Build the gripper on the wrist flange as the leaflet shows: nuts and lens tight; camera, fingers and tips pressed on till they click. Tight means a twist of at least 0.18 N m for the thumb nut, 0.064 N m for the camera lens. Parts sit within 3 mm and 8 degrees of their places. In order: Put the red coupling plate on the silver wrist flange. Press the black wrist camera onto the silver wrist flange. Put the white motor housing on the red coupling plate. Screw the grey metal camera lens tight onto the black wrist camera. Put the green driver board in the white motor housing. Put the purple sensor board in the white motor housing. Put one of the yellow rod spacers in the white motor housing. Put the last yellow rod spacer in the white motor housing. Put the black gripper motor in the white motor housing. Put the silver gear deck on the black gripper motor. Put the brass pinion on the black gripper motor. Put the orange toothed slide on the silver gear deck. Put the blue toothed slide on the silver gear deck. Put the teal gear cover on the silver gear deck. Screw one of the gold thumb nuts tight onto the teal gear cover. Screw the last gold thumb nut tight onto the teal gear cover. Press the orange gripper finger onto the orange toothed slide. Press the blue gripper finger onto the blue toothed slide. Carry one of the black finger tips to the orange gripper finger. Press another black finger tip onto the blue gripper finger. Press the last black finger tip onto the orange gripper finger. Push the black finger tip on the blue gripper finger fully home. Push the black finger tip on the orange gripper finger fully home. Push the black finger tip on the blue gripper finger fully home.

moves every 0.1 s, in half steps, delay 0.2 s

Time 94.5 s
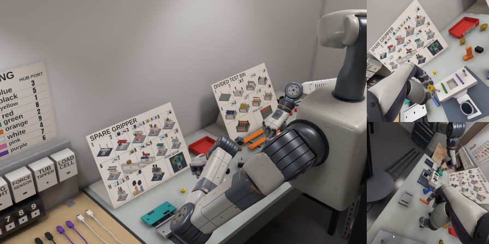C530 R597722598500600500422500437031t515515624i515578626m507543575r490540566l479539559e689652596 L523732551500600500569500428011t516473625i523446626m506448626r490457556l478458551e509699456

L500506500
Li499503499m500506497
hold
hold
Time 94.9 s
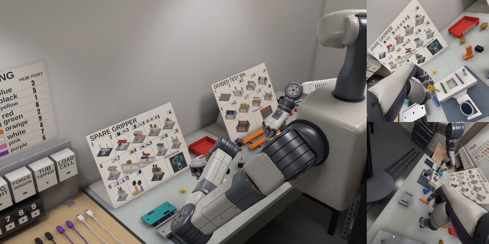C530 R597722598500600500422500437031t515515624i515578626m507543575r490540566l479539559e689652596 L523733551500600500569500428009t514472624i524447625m506449626r490457556l478458551e510699456

L500504500
L500508500
L500512498
L498512498t502491498i498504498m500504498
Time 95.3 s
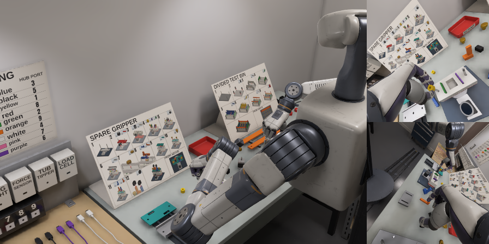C530 R597722598500600500422500437031t515515624i515578626m507543575r490540566l479539559e689652596 L523734551500600500569500428009t514472624i524447625m506449626r490457556l478458551e510699456

L498508500
L500504504
L504500502
L504500500
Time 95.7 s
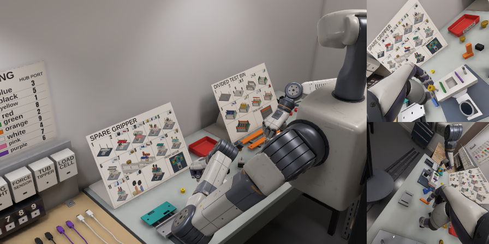C530 R597722598500600500422500437031t515515624i515578626m507543575r490540566l479539559e689652596 L523736551500600500569500428010t515472624i524447625m507449626r490457556l478458551e510700455

L502502498
L500504500
hold
hold
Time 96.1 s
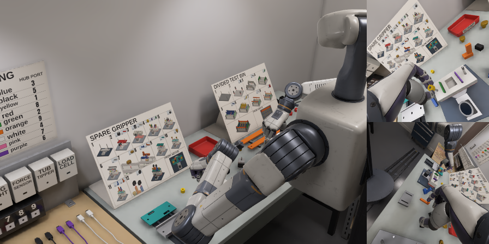C530 R596722598500600500422500437031t515515624i515578626m507543575r490540566l479539559e689652596 L523736551500600500569500428010t515472624i524446625m507449626r490457556l478458551e510700455

hold
L500516500
L500530500
L500538500
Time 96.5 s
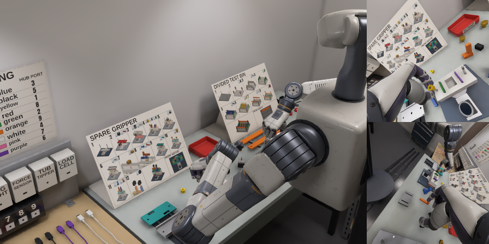C530 R597722598500600500422500437031t515515624i515578626m507543575r490540566l479539559e689652596 L523736551500600500569500428010t515472624i524447625m507449626r490457556l478458551e511700455

L500534500
L500524500
L500514500
hold
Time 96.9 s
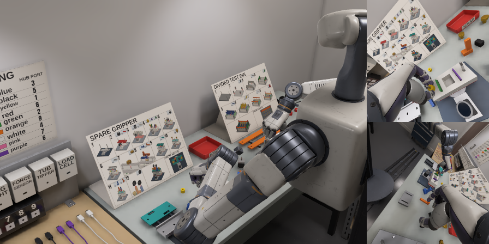C530 R597722598500600500422500437031t515515624i515578626m507543575r490540566l479539559e689652596 L523743551500600500569500428010t515472624i524446625m507449626r490457556l478458551e512701454

hold
L500502500
Lt502491498m499504498
hold
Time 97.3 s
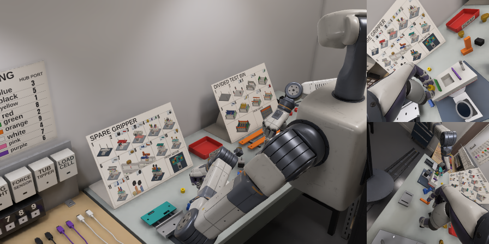C530 R597722598500600500422500437031t515515624i515578626m507543575r490540566l479539559e689652596 L523744551500600500569500428010t515472624i524447625m507449626r490457556l478458551e513702454

Lt501495499i500502499m500502499
L500500500t499500500i500501500m501500500e494494502
L500498500t500502500i500498500m501497500
Lt500504500i500496500m500495500
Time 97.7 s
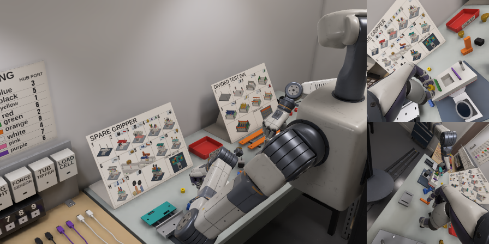C530 R597722598500600500422500437031t515515624i515578626m507543575r490540566l479539559e689652596 L523744551500600500569500428010t515472625i524446625m507449626r490457556l478458551e513702454

L500486500t500509499i500487500m501484499r500501502l500501501
L500466500t500509500i500484500m499480499r500500504l501503503
L494442506500504500500t500503500i500488500m499486499r500501504l500502505
L486426514500512500500t500497500m499495500r500503504
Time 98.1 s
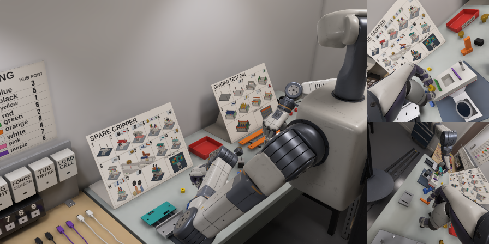C530 R597722598500600500422500437031t515515624i515578626m507543575r490540566l479539559e689652596 L523742551500600500569500428025t515479624i524438625m508439626r490457557l478459551e512701454

L465448533500528500500t500495500r500503504l500500502
L442502554500546500500r500501504l501500502
L428562568498558500500r500499503
L424596570500562498500r500500502l500500502
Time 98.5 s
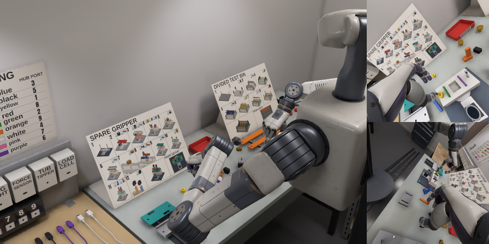C530 R597722598500600500422500437031t515515624i515578626m507543575r490540566l479539559e689652596 L519732555500600500560500420034t515478624i524430625m507429625r490460563l478461556e508697456

L432598560502554500500r500500502l500500502e483474533
L446578546504540500500
L467552529502526500500l500500502
L486528514
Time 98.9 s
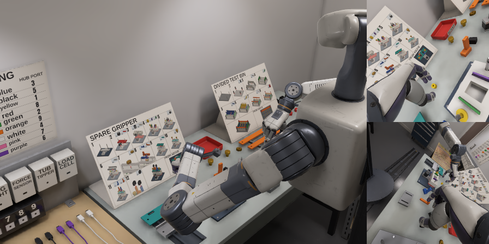C530 R596722598500600500422500437031t515515624i515578626m507543575r490540566l479539559e689652596 L506748567500600499527499404033t515477624i524430625m507430625r490460566l478461558e503691461

L498512504
L502506500
hold
hold
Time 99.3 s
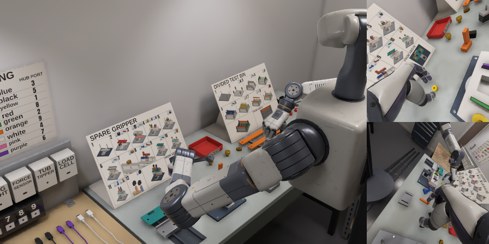C530 R597722598500600500422500437031t515515624i515578626m507543575r490540566l479539559e689652596 L503753570500600500519500402033t515477624i524430625m507430625r490460566l478461560e502690465

L500500500
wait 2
L500510500
L502522500
L502532500
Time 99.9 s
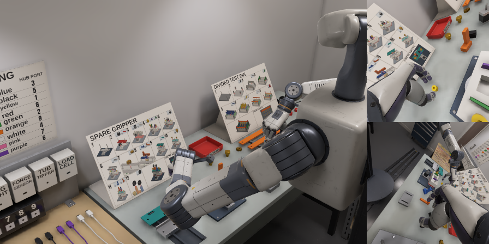C530 R597722598500600500422500437031t515515624i515578626m507543575r490540566l479539559e689652596 L503753570500600500519500402033t515477624i524430625m507430625r490460566l478461560e502690465

L502530500
L500522500
L500514500
hold
